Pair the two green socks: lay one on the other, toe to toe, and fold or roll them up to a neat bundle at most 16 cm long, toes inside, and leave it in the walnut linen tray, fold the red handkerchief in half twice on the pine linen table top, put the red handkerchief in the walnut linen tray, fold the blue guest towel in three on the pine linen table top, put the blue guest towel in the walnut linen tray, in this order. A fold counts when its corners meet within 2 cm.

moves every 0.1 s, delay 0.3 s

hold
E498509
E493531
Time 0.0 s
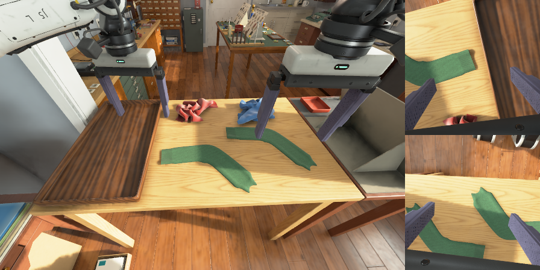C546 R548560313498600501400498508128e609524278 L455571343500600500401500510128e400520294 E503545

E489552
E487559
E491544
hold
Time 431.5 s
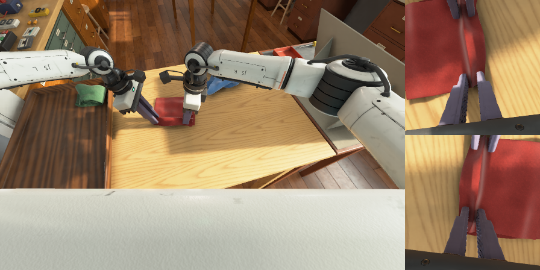C560 R485624339478598503503498600014e562551304 L453624340531595500494502400016e386536287 E500560

R501504500500500499505 L499504498499500500497
L499504498499500500497
hold
R502504501
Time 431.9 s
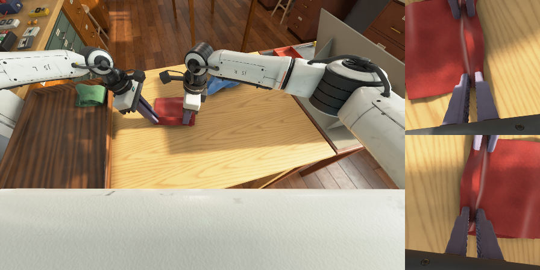C560 R485624339478597503503498600012e563551303 L453624340531595500494502400011e386536287 E500560

hold
L499505499499500501503
R502504501499500500504 L499504499499500501495
hold
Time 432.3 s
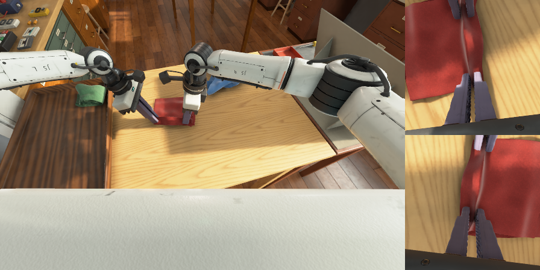C560 R485624339478598503503498600012e563551304 L453624340531595500494502400007e386536287 E500560

hold
L499504499499500500497
R501504501500501499490
L499504499499500500504
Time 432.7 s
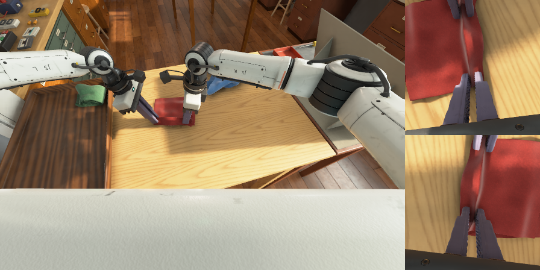C560 R485624339478597502503498600012e563551304 L453624340531595500494502400010e386536287 E500560

R502504500500500499505
hold
hold
R501504501500500500497 L500504499500500500497
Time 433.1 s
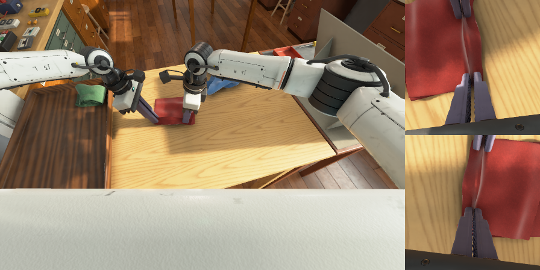C560 R485624340478598502503498600003e562551304 L453624340531595500494501400006e386536287 E500560

hold
R502504500
L499504500499500501506
R501504500500500499503
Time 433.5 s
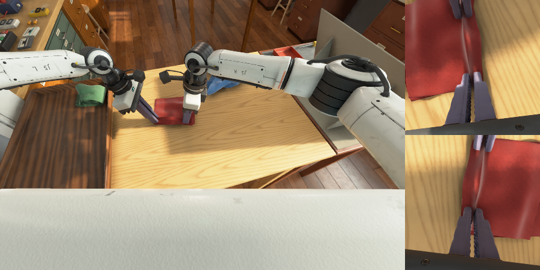C560 R485624339478597503503498600006e563551304 L453624340531595500494502400006e386536287 E500560

hold
hold
L499504499500500500490
hold
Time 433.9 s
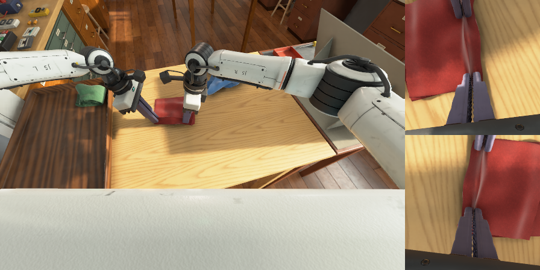C560 R485624339478597503503498600003e563551304 L453624340530595500494502400004e386536287 E500560

L500505499
hold
hold
hold
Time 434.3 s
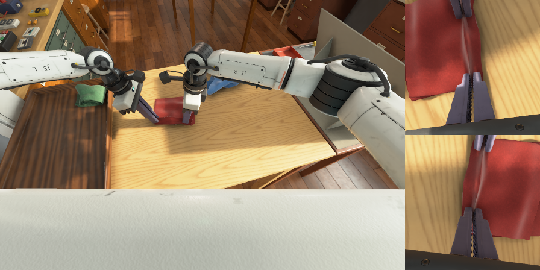C560 R485624339478598503503498600004e563551304 L453624340531595500494502400005e386536287 E500560

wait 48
R502504501
hold
hold
hold
hold
R502504501499500499504
hold
R502503501500500500507
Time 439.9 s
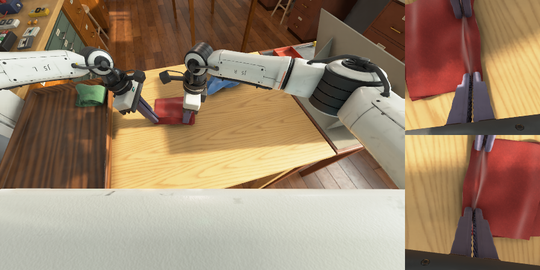C560 R485624340478597503503498600004e563551304 L453624340531595500495502400004e386536287 E500560

hold
R501503500
hold
R501503500500501499505
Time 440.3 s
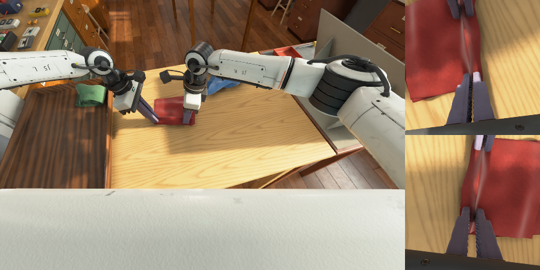C560 R486624340478597503503498600011e563551304 L453624340531595500495502400004e386536287 E500560

hold
hold
hold
R501503499499500500506
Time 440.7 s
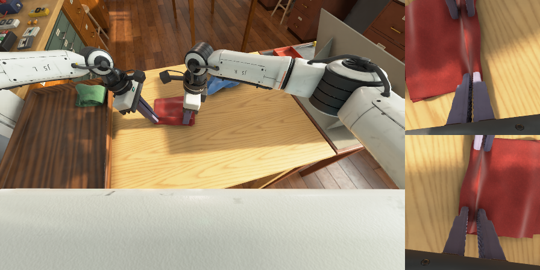C560 R485624340478598503503498600016e563551304 L453624340531595500495502400004e386536287 E500560

hold
hold
hold
R501503500500500499505
R501503499
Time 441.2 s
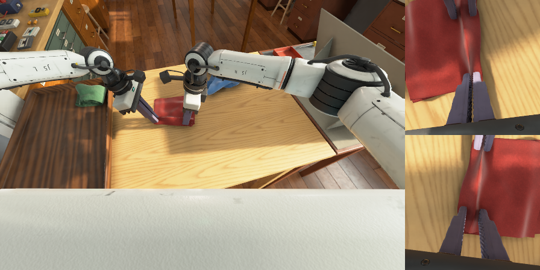C560 R486624340478597503503498600021e563551303 L453624340531595500495502400004e386536287 E500560

R501503499
hold
R501503500499500500506
hold
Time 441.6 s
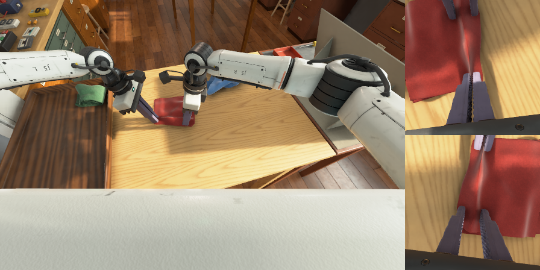C560 R486624339478598503503497600026e563551304 L453624340531595500495502400004e386536287 E500560

hold
hold
R501503499500500500505
hold
hold
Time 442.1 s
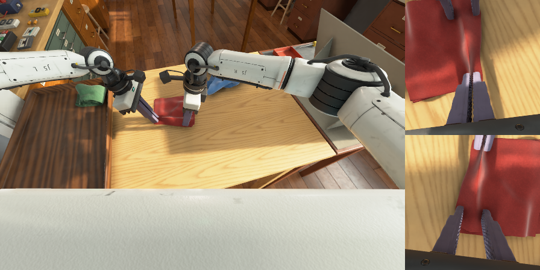C560 R486624340478598503503498600032e563551303 L453624340531595500495502400004e386536287 E500560

hold
R501503500499500499506
hold
hold
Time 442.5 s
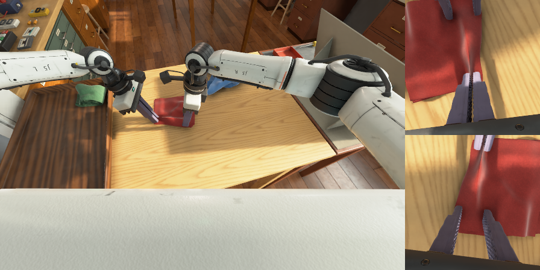C560 R486624339478597503503497600036e563551303 L453624340531595500495502400004e386536287 E500560

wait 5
R501500500
R501497500
R501494500
R500492500
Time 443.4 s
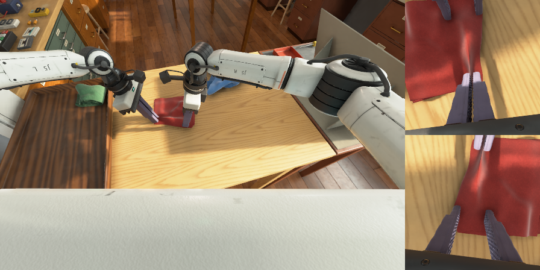C560 R486624340478598503503498600042e563551304 L453624340531595500495502400004e386536287 E500560

R500491500
R500492501
R500494501
hold
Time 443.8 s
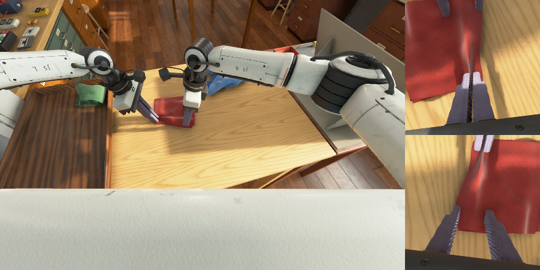C560 R486621339478598503503498600042e563550304 L453624340531595500495502400004e386536287 E500560

hold
hold
hold
R497497503 L500502499
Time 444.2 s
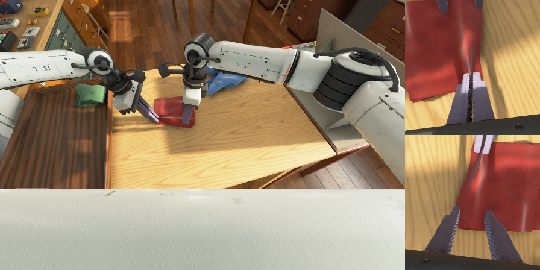C560 R486619339479598503503498600042e563549304 L453624340531595500495502400004e386536287 E500560

R495494507500500500503 L500500499
R495492508 L499500500505500500500e495495496
R496492507 L499500501511500500500
R495492507 L500499500514500500500
R494492508500500500495 L500499500514500500500
